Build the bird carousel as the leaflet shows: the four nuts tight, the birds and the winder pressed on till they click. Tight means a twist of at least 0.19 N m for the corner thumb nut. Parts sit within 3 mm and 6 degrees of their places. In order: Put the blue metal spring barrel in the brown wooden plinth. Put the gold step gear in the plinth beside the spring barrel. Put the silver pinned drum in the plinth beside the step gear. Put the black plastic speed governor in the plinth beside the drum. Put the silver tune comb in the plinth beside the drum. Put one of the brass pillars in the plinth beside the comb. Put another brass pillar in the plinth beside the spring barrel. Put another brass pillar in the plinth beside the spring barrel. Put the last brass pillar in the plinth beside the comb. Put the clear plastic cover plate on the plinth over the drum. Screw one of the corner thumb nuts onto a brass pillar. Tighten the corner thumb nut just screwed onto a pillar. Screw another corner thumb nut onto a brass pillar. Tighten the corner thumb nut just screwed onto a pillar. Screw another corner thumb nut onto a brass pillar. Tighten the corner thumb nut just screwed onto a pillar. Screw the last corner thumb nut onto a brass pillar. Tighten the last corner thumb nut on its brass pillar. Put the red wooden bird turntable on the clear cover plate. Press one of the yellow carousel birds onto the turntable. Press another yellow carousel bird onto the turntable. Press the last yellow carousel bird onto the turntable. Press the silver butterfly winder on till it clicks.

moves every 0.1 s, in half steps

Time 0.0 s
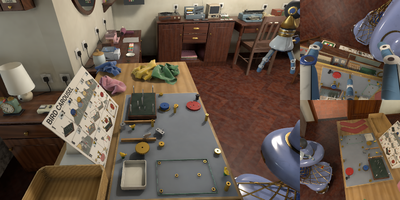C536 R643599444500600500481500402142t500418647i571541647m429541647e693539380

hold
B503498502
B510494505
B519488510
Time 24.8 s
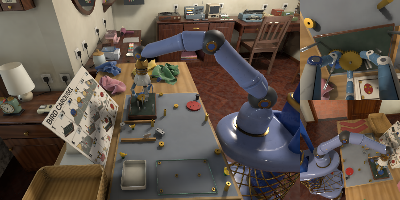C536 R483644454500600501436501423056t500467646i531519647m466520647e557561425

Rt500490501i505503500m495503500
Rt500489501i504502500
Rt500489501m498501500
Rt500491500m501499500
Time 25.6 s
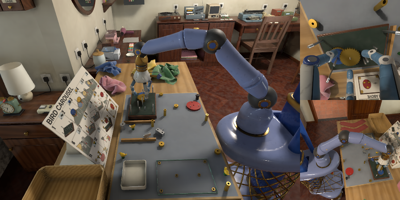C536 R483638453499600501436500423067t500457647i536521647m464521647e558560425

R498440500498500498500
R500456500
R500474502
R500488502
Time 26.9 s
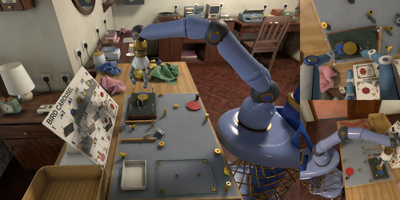C536 R483619453500600500436500423067t500458647i536521647m464521647e559551425

R500462500e500460500
R500476500e500468500
hold
hold
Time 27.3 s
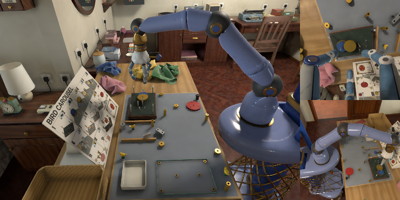C536 R483614453500600500436500423067t500458647i536521647m464521647e558544425

hold
hold
hold
R492504487500506500500t500503499i497498499m503498499
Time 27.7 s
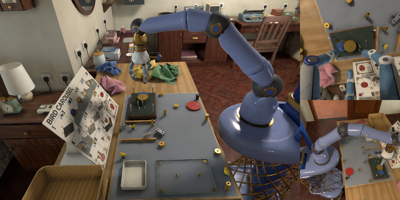C536 R483614453500600500436500423067t500458647i536521647m464521647e559544425

R483508468500512500500t500506499i493496499m508496498
R473514448500514500500t500501500i500499500m501500500
R465520431500516500500t500503500i496498500m504498500
R456526416500516500500i499500501m500500501
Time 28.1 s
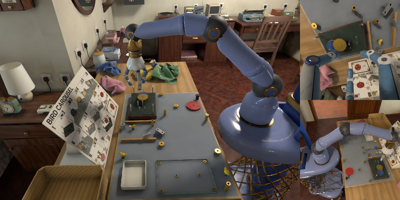C536 R476618441500600500427500431058t500462646i532518646m469518646e555547420

R453532406500516500500i497499500m502498500
R450538403500516500500t500506499i493496498m507496498
R450546405500516502500t500504500i497498500m503498500
R453552410500514502500t500499500i500500501m500500501
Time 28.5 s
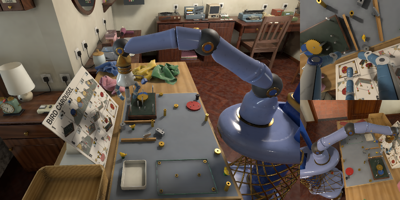C536 R465627420501600501420501440048t500467646i527516646m473516646e547556412

R456554418500514502500t500502500i497498500m503498500
R463562435498516502500t500501500i499499500m501499500
R474562453498514502500t500501500m502499499
R488552474t500504499i495497498m506497498
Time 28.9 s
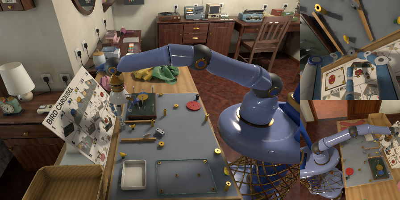C536 R458640407500600500414501449046t500468646i526515646m474515646e540568405

R496536488t500500501i501500500m499501500
R500520498t500502500i497498500m503498500
R500506500500500500500t500500501i502501502m498501502
Rt500502500i498499500m502499500
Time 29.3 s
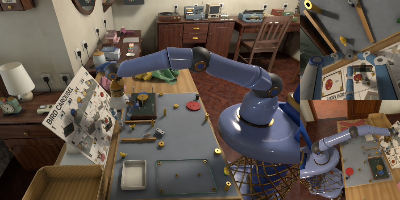C536 R458644406500600500414500449042t500469646i525514646m475514646e539570404

Rt500501501i502501501m498501501
Ri501501500
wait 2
R498516502t500500499
R499534504
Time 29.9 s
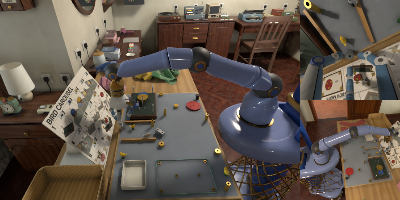C536 R458645406500600500414500449043t500470647i526515647m474515647e539571404

R498536502
R500526500
R502514500
hold
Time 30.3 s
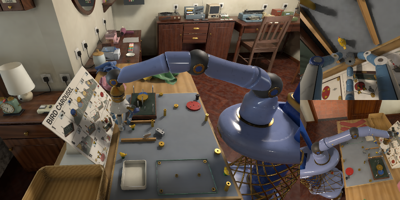C536 R458651407500600500414500449044t500470646i526515647m474515647e538573404

hold
Rt500502500i498499500m503498500
Rt500504500i496498500m505497500
hold
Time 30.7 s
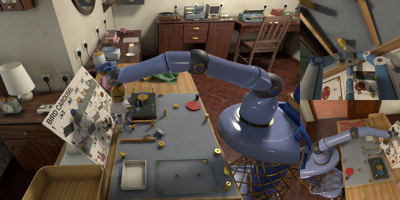C536 R458651407500600500414500449038t500473646i524514647m477513647e538572404

Rt500504500i496498500m505497500
Rt500504500i496497500m505497500
Rt500504500i496497500m505497500
Rt500504501i496497500m505497500
